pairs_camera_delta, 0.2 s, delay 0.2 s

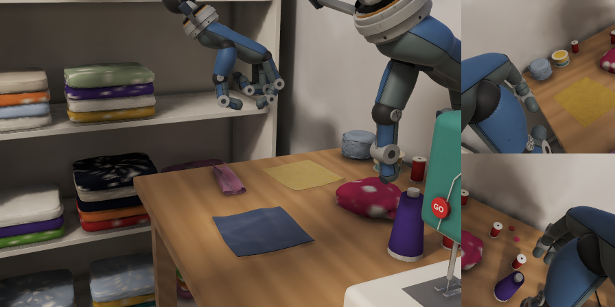R 279 15 676, 0 94 33, 98 -7 20, 84, tips 27 20 198, 42 130 200, 11 130 200, -19 65 107. L 45 -109 1140, 8 99 12, -98 10 -18, 15, tips 29 -47 176, 31 -104 178, 10 -70 120, -18 -64 107. Camera 1157, 0 -94 -33

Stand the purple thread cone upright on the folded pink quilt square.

R: position x=+0 y=+8 z=+21 grip=+1 thumb thumb_x=+0 thumb_y=+0 thumb_z=+0 index index_x=+0 index_y=+0 index_z=+0 middle middle_x=+0 middle_y=+0 middle_z=+0 ring ring_x=+0 ring_y=+0 ring_z=+0 | L: position x=+0 y=+0 z=-1 grip=+1 thumb thumb_x=+0 thumb_y=+1 thumb_z=+1 index index_x=+0 index_y=+0 index_z=+0 middle middle_x=+0 middle_y=+0 middle_z=-1 ring ring_x=+0 ring_y=+0 ring_z=+0
